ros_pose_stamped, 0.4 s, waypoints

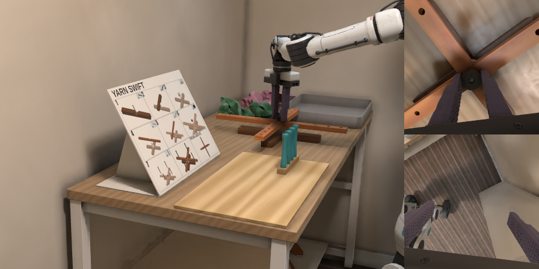R 386 -421 386, 0 0 -100, 0 -100 0, 128. L 573 241 78, 0 0 -100, -99 -16 0, 33. Base. Camera -950 1469 512, 83 -49 -25, -51 -86 2
right_pose: {position: {x: 0.3856, y: -0.4214, z: 0.3856}, orientation: {x: -1.000, y: 0.000, z: 0.000, w: 0.000}}
right_gripper: {position: 0.1280}
left_pose: {position: {x: 0.5731, y: 0.2414, z: 0.0779}, orientation: {x: 0.760, y: -0.650, z: 0.000, w: 0.001}}
left_gripper: {position: 0.0326}
base: {forward: 0.0000, left: 0.0000, turn_left: 0.000}

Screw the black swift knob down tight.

right_pose: {position: {x: 0.3858, y: -0.4215, z: 0.3856}, orientation: {x: -1.000, y: 0.000, z: 0.000, w: 0.000}}
left_pose: {position: {x: 0.5731, y: 0.2414, z: 0.0778}, orientation: {x: 0.409, y: -0.913, z: 0.001, w: 0.000}}
left_gripper: {position: 0.0227}
